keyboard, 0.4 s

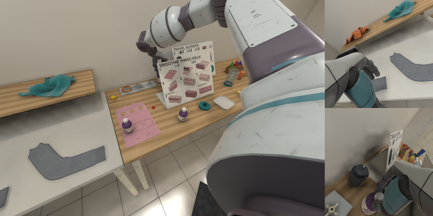R -17 422 825, 0 100 0, 80 0 60, 16, tips 21 38 153, 30 75 155, 6 74 154. L -507 377 21, 0 100 0, 76 0 -66, 84, tips 21 -6 154, 30 -110 154, 6 -110 154. Base. Head -49 45. Camera 573, 0 70 71, 100 0 0

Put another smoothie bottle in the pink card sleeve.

R> a73 r5 s56 q9 x15
